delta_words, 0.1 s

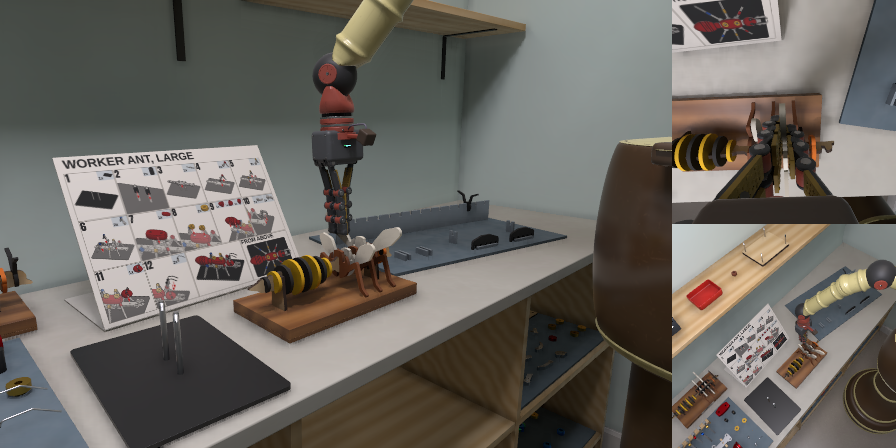R 9 212 918, 4 100 -5, 74 0 68, 5. Base. Camera 338, 0 23 97, 100 0 0

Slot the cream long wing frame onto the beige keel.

R down 4 close 5 B500500500
